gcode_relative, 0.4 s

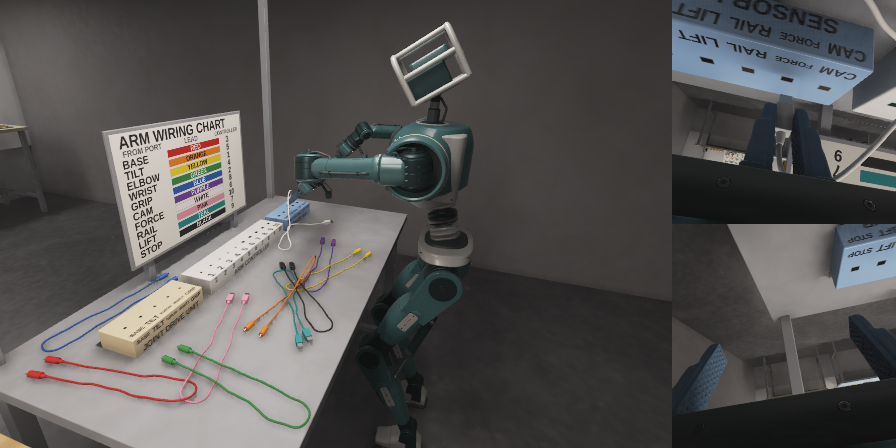R 462 -345 207, 64 0 -77, 0 100 0, 110. L 548 -85 110, 71 -2 -70, 2 100 -1, 15. Base. Camera -38 1204 598, 27 -88 -39, -95 -31 3

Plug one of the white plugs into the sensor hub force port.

T2 G91 G1 X1.5 Y0.1 Z-0.7 A0.3 B-0.5 C0.0 S0.0
